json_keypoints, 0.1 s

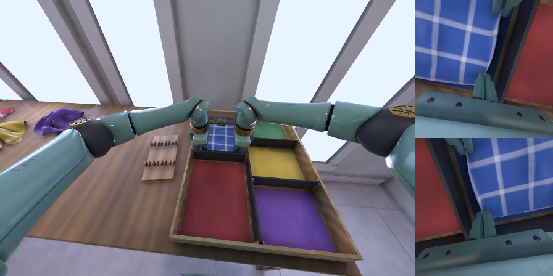R 582 -80 31, 3 7 -100, 100 -1 2, 5. L 582 49 27, 2 -13 -99, -100 1 -2, 2. Base. Head 5 45. Camera 191 7 492, 70 6 -71, 9 -100 0
{"right": {"points": [579.3, -88.7, 150.8, 570.0, -79.8, 30.9, 594.9, -80.2, 31.5]}, "left": {"points": [580.2, 64.1, 146.5, 571.4, 49.1, 27.2, 593.5, 48.9, 27.7]}, "base": [0.0, 0.0, 0.000], "head": [0.086, 0.787]}

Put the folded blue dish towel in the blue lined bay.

{"right": {"points": [578.4, -88.8, 146.8, 569.1, -80.3, 26.9, 591.4, -80.6, 27.2]}, "left": {"points": [580.7, 63.9, 145.9, 572.8, 48.9, 26.7, 592.8, 48.8, 27.1]}, "head": [0.087, 0.788]}
